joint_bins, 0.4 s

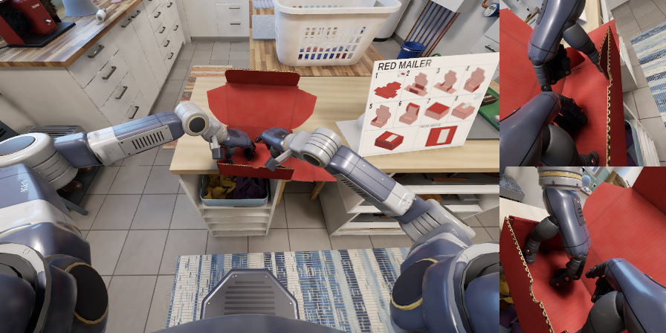R joints 46 55 -83 111 36 -61 27, 502 -55 946, 20 13 -97, 82 52 24, 70, tips 15 -10 123, 15 106 124, 6 44 75, -10 40 67, -21 39 60. L joints 36 81 -95 90 88 -49 -13, 498 31 917, 0 0 -100, -42 91 0, 44, tips 15 -18 124, 21 -77 125, 4 -77 125, -12 -77 121, -28 -79 109. Torso joints 570. Base. Head 0 54. Camera 105 0 1425, 58 0 -81, 0 -100 0

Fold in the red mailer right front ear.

133 129 127 125 138 137 116 191 128 127 127 128 128 128 128 128 128 128 128 128 128 128 128 128 128 128 128 128 128 128 122 128 128 128 128 128 128 128 128 128 128 128 128 128 128 128 128 128 128 128 128 128
